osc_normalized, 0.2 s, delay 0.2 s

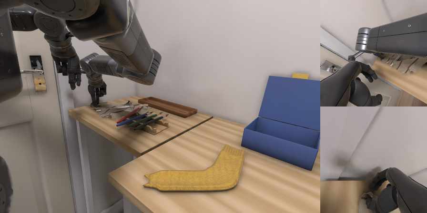R 641 -168 19, 0 0 -100, 100 0 0, 27, tips 15 26 124, 23 68 126, 6 68 125, -10 40 65, -22 39 60. L 427 -132 152, 1 0 -100, -100 -5 -1, 38, tips 15 -20 125, 24 -73 126, 7 -73 125, -10 -40 66, -22 -39 60. Base. Camera -242 -285 273, 93 -22 -30, -22 -97 3

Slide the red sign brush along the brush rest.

[-0.010, -0.010, 0.088, 0.000, 0.000, 0.000, 0.44, 0.000, 0.000, 0.000, 0.000, 0.000, 0.000, 0.000, 0.000, 0.000, 0.000, 0.000, 0.000, 0.000, 0.000, 0.000, 0.000, 0.000, 0.000, 0.000, 0.000, 0.000, 0.21, 0.000, 0.000, 0.000, 0.000, 0.000, 0.000, 0.000, 0.000, 0.000, 0.000, 0.000, 0.000, 0.000, 0.000, 0.000, 0.000, 0.000, 0.000]
